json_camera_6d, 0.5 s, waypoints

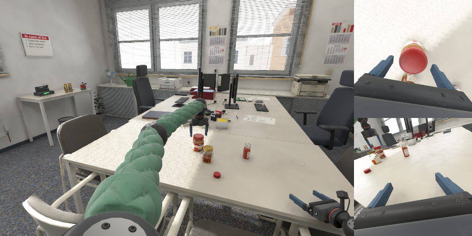R 559 340 775, -17 -14 97, 98 -6 17, 110. L 148 112 1206, 0 95 32, 98 -7 19, 96. Camera 613, -1 -95 -32
{"right": {"position": [0.559, 0.340, 0.775], "rotation": [-0.037, -0.988, -0.148, 0.984, -0.062, 0.166], "gripper": 0.110}, "left": {"position": [0.148, 0.112, 1.206], "rotation": [-0.202, -0.309, 0.929, 0.979, -0.068, 0.191], "gripper": 0.096}}

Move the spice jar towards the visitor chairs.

{"right": {"position": [0.559, 0.340, 0.774], "rotation": [-0.037, -0.988, -0.147, 0.984, -0.062, 0.166], "gripper": 0.110}, "left": {"position": [0.206, 0.096, 1.181], "rotation": [-0.942, -0.101, 0.320, 0.336, -0.297, 0.894], "gripper": 0.086}}
